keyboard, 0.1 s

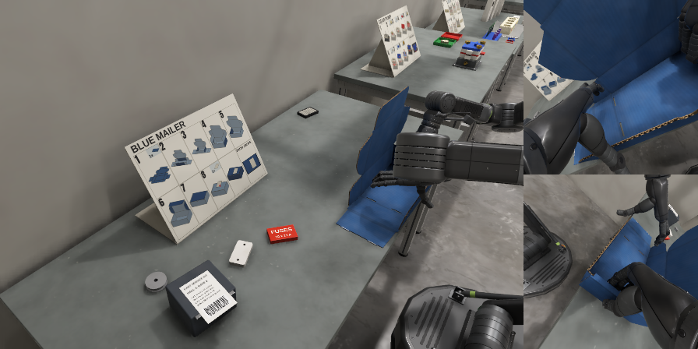R 559 731 1040, 7 99 12, -57 14 -81, 14, tips 13 34 125, 23 64 128, 3 61 123, -13 59 121, -27 63 110. L 428 714 849, -6 100 5, 82 8 -57, 96, tips 15 37 106, 21 -130 107, 4 -130 108, -13 -131 104, -31 -125 83. Base. Camera 1550, 0 60 80, 100 -1 0

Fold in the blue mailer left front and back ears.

R> x13 L> a12 r1 s7 i1 j1
